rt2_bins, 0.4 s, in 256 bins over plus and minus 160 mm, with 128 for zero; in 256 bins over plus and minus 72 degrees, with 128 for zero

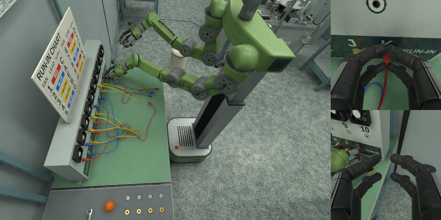R 619 -345 217, 78 28 -56, 34 -94 -1, 15, tips 18 -16 147, 18 15 147, -18 16 146, -18 -16 147. L 726 -162 70, 81 1 -58, 1 -100 0, 0, tips 18 3 145, 18 -6 146, -18 -6 146, -18 9 146. Base. Camera 472 711 941, -13 -55 -82, -99 7 11

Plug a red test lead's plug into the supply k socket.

0 128 128 128 128 128 128 225 128 128 128 128 128 128 128 128 128 128 128 128 128 128 128 128 128 128 229 128 163 147 128 85 159 128 85 157 128 170 157 128 128 128
